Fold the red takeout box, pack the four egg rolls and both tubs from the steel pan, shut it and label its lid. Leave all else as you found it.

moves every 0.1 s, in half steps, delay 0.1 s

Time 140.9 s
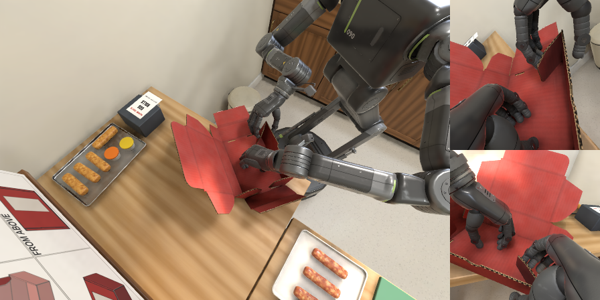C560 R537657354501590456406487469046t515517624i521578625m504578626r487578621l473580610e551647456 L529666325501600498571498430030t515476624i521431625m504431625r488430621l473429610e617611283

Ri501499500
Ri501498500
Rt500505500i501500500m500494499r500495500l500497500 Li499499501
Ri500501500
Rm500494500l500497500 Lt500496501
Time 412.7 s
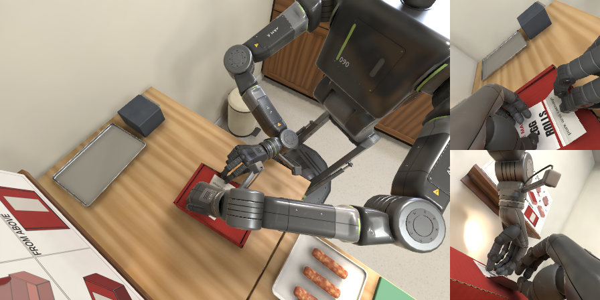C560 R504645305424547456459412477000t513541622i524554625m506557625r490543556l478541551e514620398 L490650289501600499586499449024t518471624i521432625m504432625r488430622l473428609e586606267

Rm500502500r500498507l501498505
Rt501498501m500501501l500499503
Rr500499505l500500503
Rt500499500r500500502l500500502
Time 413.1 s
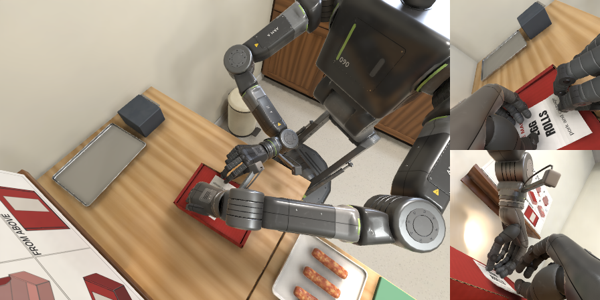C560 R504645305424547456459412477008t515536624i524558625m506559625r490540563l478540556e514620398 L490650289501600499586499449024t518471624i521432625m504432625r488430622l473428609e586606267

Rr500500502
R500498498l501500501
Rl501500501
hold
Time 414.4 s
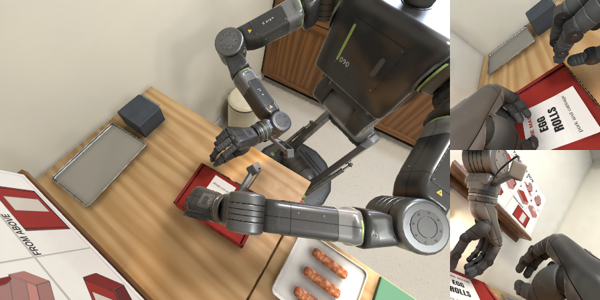C560 R494633316424547456459412476009t515535624i524558625m506559626r490540566l479539559e507611411 L489648285501600499590499456029t515475625i521431625m504431625r488430622l473428609e586605267

R407458551e479456579 L502512500
R413462550e486460569 L504512499
R445476532
R479490510
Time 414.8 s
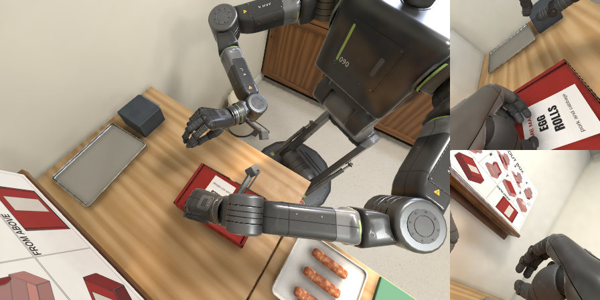C560 R476625326424547456459412477009t515535624i524558625m506559626r490540566l479539559e502602426 L489650285501600499590499456029t515475624i521431625m504431625r488430622l473428609e586606267

Lt500501500
hold
hold
Lt499501500
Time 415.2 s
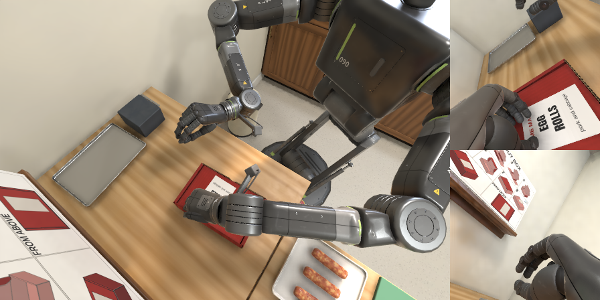C560 R473624327424547456459412477009t515535624i524558625m506559626r490540566l479539559e502601428 L488650285501600499590499456029t515476624i521431625m504431625r488430622l473428609e586605267

Lm500499501
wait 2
L507494503m500498501
R502498502 L512480508500502500500
L519478525
L528484542m500500499
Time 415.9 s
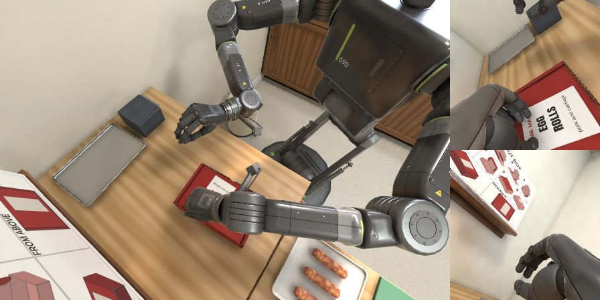C560 R473624327424548456459412476009t515535624i524558625m506559626r490540566l479539559e502601428 L490647287501600499590499456030t515476624i521431625m504430626r488430622l473428609e588605266

L531494551
L529500548e514500489
L520512535t500499500m500501500
L514520520
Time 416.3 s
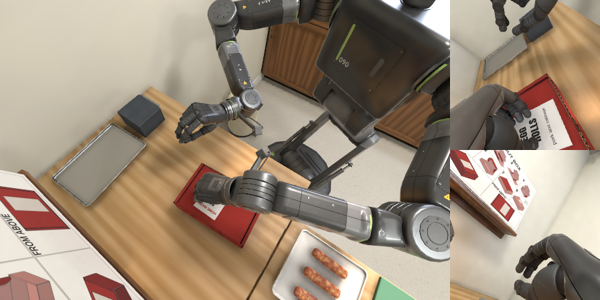C560 R473624327424547456459412477009t515535624i524558625m506559626r490540566l479539559e502601428 L495647295501600499589499455030t515476624i521431625m504430625r488430622l473428609e590605264

L508522511
L503516506
hold
hold
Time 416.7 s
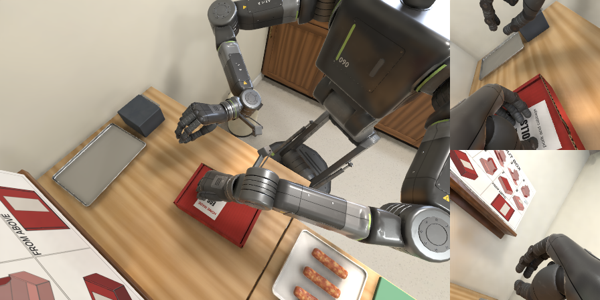C560 R473624327424547456459412477009t515535624i524558625m506559626r490540566l479539559e502601428 L496650297501600499590499455029t514476624i521431625m504431625r488430622l473428609e591607264

Lt501500500
R500500500
Lt502500500
Lt502499501
Lm500499501
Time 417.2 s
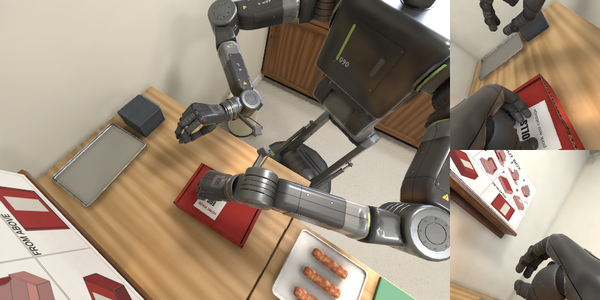C560 R473624327424547456459412476009t515535624i524558625m506559626r490540566l479539559e502601428 L496650297501600499589499455030t514476624i521431625m504431625r488430622l473428609e591607264

hold
L504512501
hold
L504508501t502499500
L505494503
L507478507t503499500
L516476524t501500500
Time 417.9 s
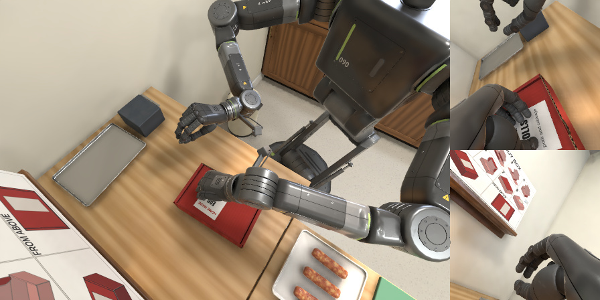C560 R473624327424548456459412476009t515535624i524558625m506559626r490540566l479539559e502601428 L497650297501600499589498455029t516475625i521431625m504430626r488430622l473428609e591606263

L525488536t499500500
L522508533
L511518518
L505522507
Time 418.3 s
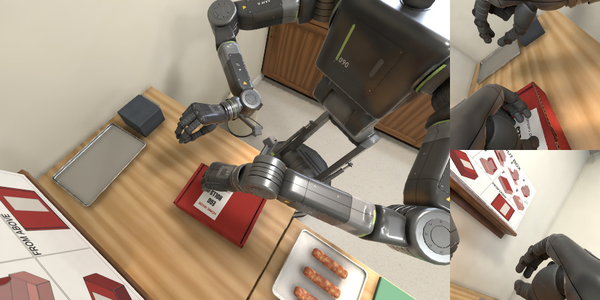C560 R473624327424547456459412477009t515535624i524558625m506559626r490540566l479539559e502601428 L500649303501600499590499455029t516475625i521431625m504430626r488430622l473428609e593607263

L503518504
hold
L502510500
hold
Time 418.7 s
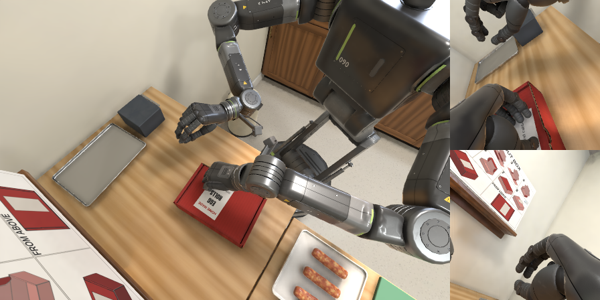C560 R473624327424547456459412477009t515535624i524558625m506559626r490540566l479539559e502601428 L500650304500600499590499455029t515476625i521431625m504431625r488430622l473428609e593608263

L502510500
hold
Lm500499500
hold
Lt499500500
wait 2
Rt500494500i500507500m500506499 L502486500t499506499i500494500m500493500r500494500l500494500
Rt500488500i500512500m500512499 L505464495t499513499i500488500m500488500r500489500l500491500
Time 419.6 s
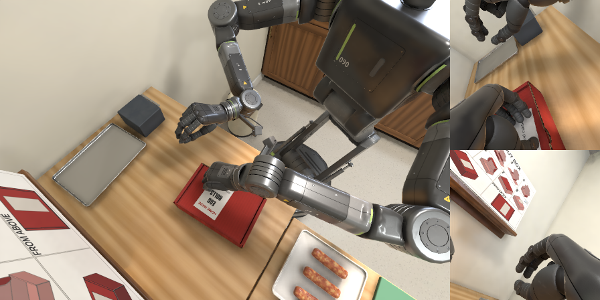C560 R473624327424547456459412477009t515535624i524558625m506559626r490540566l479539559e502601428 L500650304501600499590499455030t515476624i521431625m504431625r488430622l473428609e593608263

Rt500484500i500517500m500517500 L521442482501496504500t500518500i500484501m500482500r500484500l500484500
Rt500482500i500518500m500518500 L547436467501490504500t501515500i499485500m500485500r500486500e549470465
Rt500482500i500518500m500518500 L575436453501486508500m500491500e579472454
Rt500485500i500514500m500514500 L596444443504482510500m500497500r500496500e605478451
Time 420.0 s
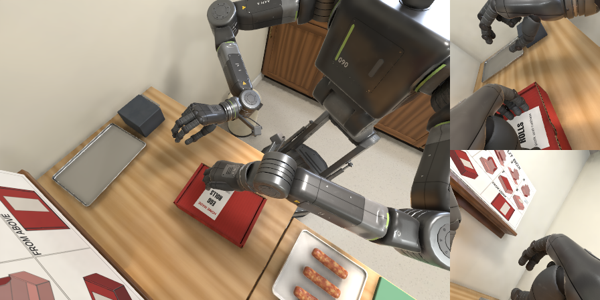C560 R473624327424547456459412477041t515519624i524575625m506575625r490540566l479539559e502601428 L504641300500600499591500458063t515492624i521415626m504413625r488414622l473413609e598604259

L603452440504480510500t500501500i500499500l500499500e622478455
L599454440504480510500
L597456441504480510500l500498500
L597460441503480508500l500498499
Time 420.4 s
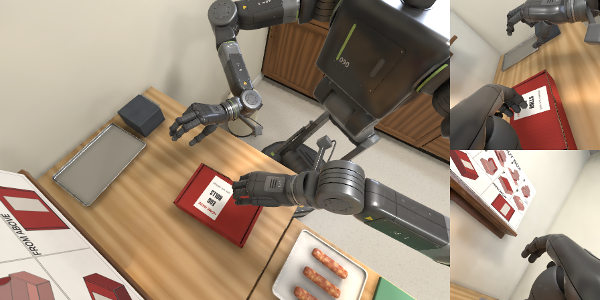C560 R473624327424547456459412476069t515505624i524589625m506589625r490540566l479539559e502601428 L524630287492600501595508472070t515496624i521411625m504410625r488411622l473410609e622599250

L597458439503480508500
L589460442503482508500
L557472464503488506500l499497499
L522488488
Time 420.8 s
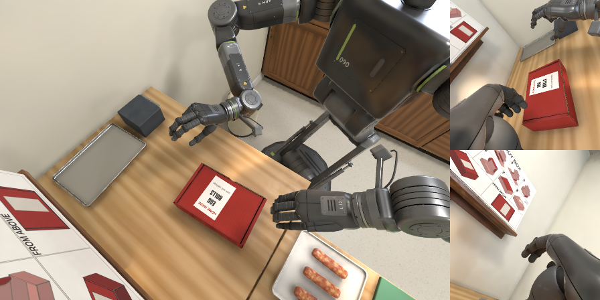C560 R473624327424547456459412476070t515504624i524589625m506589625r490540566l479539559e502601428 L546621273484599501598516487070t515496624i521411625m504410625r488411622l473412609e652591249

hold
hold
hold
hold
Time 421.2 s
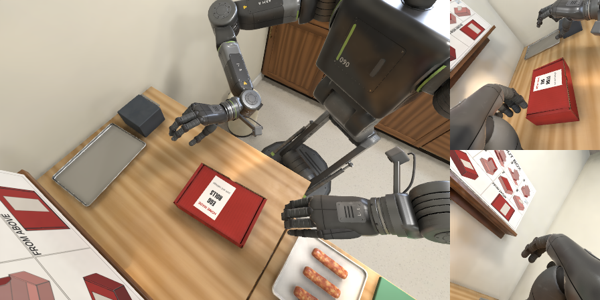C560 R473624327424547456459412476070t515504624i524589625m506589625r490540566l479539559e502601428 L546621273484599502598516488070t515496624i521411625m504410625r488411622l473410609e653591250

hold
R503496504 L502498502
hold
hold
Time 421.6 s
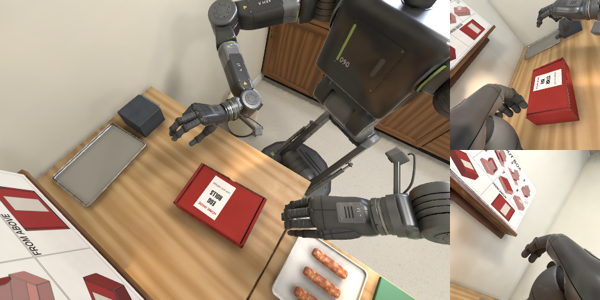C560 R473624327424547456459412476070t515504624i524589625m506589625r490540566l479539559e502601428 L547621273484599502598516488070t515496624i521411625m504410625r488411622l473410609e653591250

hold
hold
hold
hold
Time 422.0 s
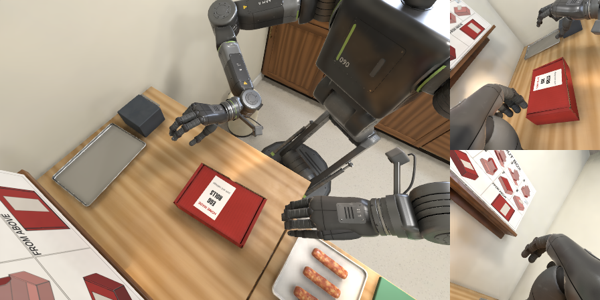C560 R473624327424547456459412476070t515504624i524589625m506589625r490540566l479539559e502601428 L547621272484599502598516488070t515496624i521411625m504410625r488411622l473410609e653591250

hold
hold
hold
hold
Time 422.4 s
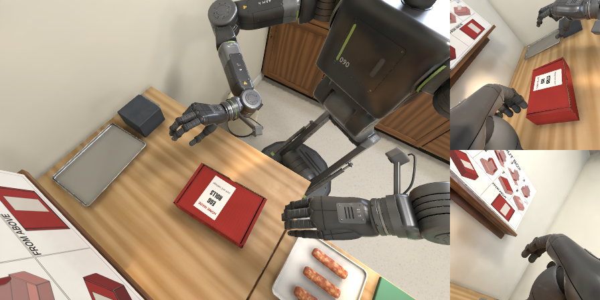C560 R473624327424547456459412476070t515504624i524589625m506589625r490540566l479539559e502601428 L547621272484599502598516488070t515496624i521411625m504410625r488411622l473410609e653591250

done
